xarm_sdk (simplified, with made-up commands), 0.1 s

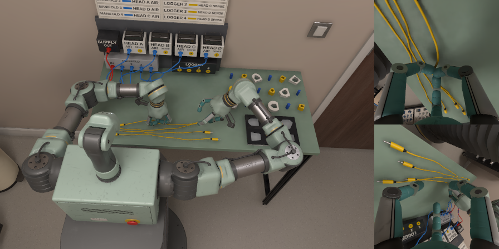R 397 -293 999, -1 55 -84, -1 84 55, 59, tips 0 -38 147, 32 19 146, -32 19 146. L 431 -92 889, 0 0 -100, 97 24 0, 2, tips 0 1 131, 12 -6 131, -12 -7 130. Base. Camera -296 -199 2035, 53 -2 -85, 4 -100 5
right.set_servo_cartesian([396.6, -293.0, 998.6, 146.9, -0.1, -179.4])
right.set_gripper_position(351)
right.move_thumb(0.0, -37.6, 146.7)
right.move_index(32.2, 18.6, 146.5)
right.move_middle(-32.3, 18.8, 146.5)
left.set_servo_cartesian([431.4, -92.5, 889.0, -179.9, 0.0, 104.1])
left.set_gripper_position(15)
left.move_thumb(0.0, 0.8, 130.9)
left.move_index(12.1, -6.0, 131.3)
left.move_middle(-11.6, -6.7, 130.2)
base.move(0.0, 0.0, 0.0)

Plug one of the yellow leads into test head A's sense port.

right.set_servo_cartesian([396.6, -293.1, 998.4, 146.9, -0.1, -179.4])
right.set_gripper_position(353)
right.move_thumb(0.0, -37.8, 146.4)
right.move_index(32.3, 18.5, 146.4)
right.move_middle(-32.4, 18.8, 146.4)
left.set_servo_cartesian([441.5, -93.2, 907.6, -179.8, 0.0, 104.1])
left.set_gripper_position(0)
left.move_thumb(0.0, -0.5, 130.0)
left.move_index(9.9, -5.5, 129.9)
left.move_middle(-9.6, -5.7, 130.2)
